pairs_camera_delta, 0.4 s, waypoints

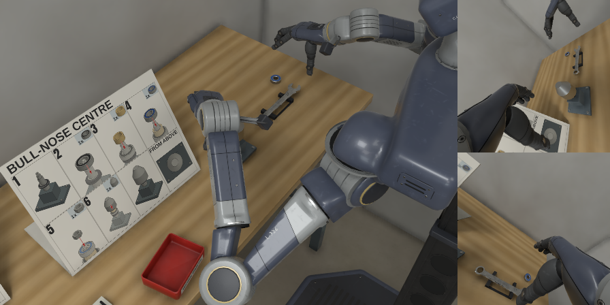R 172 -253 1407, -25 52 82, -75 -64 18, 96, tips 15 -12 123, 21 106 124, 4 106 125, -13 107 122, -28 104 102. L -51 -63 1221, -23 48 85, 2 87 -48, 90, tips 15 6 124, 21 -99 126, 4 -99 126, -12 -100 122, -28 -100 105. Base. Camera 1077, 0 -67 -75

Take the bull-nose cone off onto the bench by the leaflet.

R: position x=+2 y=+6 z=+7 thumb thumb_x=+0 thumb_y=+0 thumb_z=+0 ring ring_x=+0 ring_y=+0 ring_z=+0 | L: position x=+42 y=-22 z=+58 rotation rx=-4.7 ry=+14.1 rz=+22.1 grip=-1 thumb thumb_x=+0 thumb_y=+1 thumb_z=+1 index index_x=+0 index_y=+0 index_z=+0 middle middle_x=+0 middle_y=+0 middle_z=+0 ring ring_x=+0 ring_y=+0 ring_z=+0 little little_x=+0 little_y=+0 little_z=+0
